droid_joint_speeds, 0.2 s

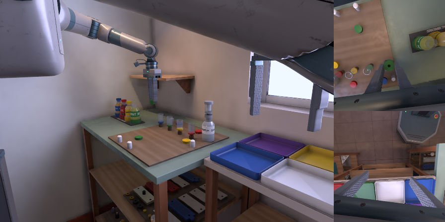R joints 54 51 -46 114 -106 111 -128, 541 -324 252, 0 0 -100, 0 100 0, 128. L joints 96 65 -117 100 89 -68 41, 557 468 171, 0 0 -100, -11 99 0, 33. Torso joints 838. Base. Camera 133 -619 374, 41 88 -23, 90 -43 -3

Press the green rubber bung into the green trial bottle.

[0.00, 0.00, 0.00, 0.00, 0.00, 0.00, 0.00, 0.00, 0.03, 0.42, 0.06, -0.10, 0.04, -0.13, -0.39, 0.79, 0.000, 0.000, 0.000, 0.00]
